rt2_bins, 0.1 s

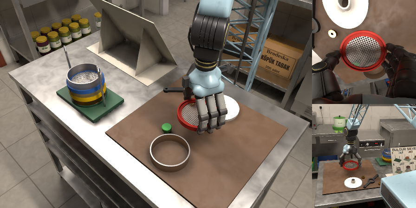R 747 172 102, 1 1 -100, 58 82 2, 129, tips 0 -79 176, 30 68 178, 0 74 178, -30 67 178. Base. Camera 1326 393 718, -60 -40 -69, -55 84 -1

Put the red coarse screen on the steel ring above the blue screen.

0 130 120 139 128 128 121 64 128 128 128 128 128 128 128 128 128 128 128 128 128 128 128
